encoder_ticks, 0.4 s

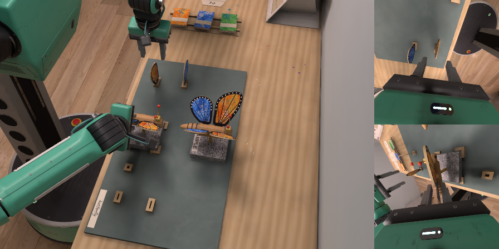R joints 69 73 -78 131 -68 54 -137, 405 -180 126, -6 71 -70, 2 -71 -71, 23. L joints 89 28 -86 128 92 -97 14, 391 64 147, 0 6 -100, -100 -6 0, 50. Torso joints 578. Camera 739 -798 1015, -17 58 -80, 97 26 -1
2830,2878,1162,3536,1277,2661,493,23,3061,2367,1070,3504,3096,948,2204,50,578

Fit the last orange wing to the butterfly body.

2832,2886,1167,3536,1286,2667,486,26,3062,2366,1070,3505,3097,948,2205,50,578
